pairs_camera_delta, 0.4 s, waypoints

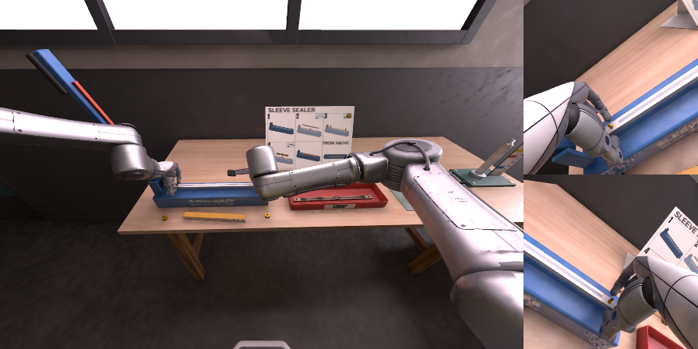R -20 42 681, 0 73 68, -3 -68 73, 16, tips 16 28 122, 17 73 123, 7 47 80, -11 44 71. L -327 47 673, 0 73 68, 4 68 -73, 15, tips 16 -29 123, 18 -73 124, 7 -47 80, -11 -43 71. Base. Head 0 40. Camera 550, 0 -76 -65

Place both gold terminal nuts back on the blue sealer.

R: position x=+0 y=-16 z=-18 rotation rx=-0.1 ry=-2.9 rz=-2.5 grip=+1 thumb thumb_x=+0 thumb_y=+0 thumb_z=+0 index index_x=+0 index_y=+0 index_z=+0 middle middle_x=+0 middle_y=+0 middle_z=+0 ring ring_x=+0 ring_y=+0 ring_z=+1 | L: position x=+0 y=-16 z=-19 rotation rx=+0.0 ry=-2.6 rz=-2.3 grip=-1 thumb thumb_x=+0 thumb_y=+0 thumb_z=+0 index index_x=+0 index_y=+0 index_z=+0 middle middle_x=+0 middle_y=+0 middle_z=+0 ring ring_x=+0 ring_y=+0 ring_z=+0 | base forward=+0 left=+0 turn_left=+0.0
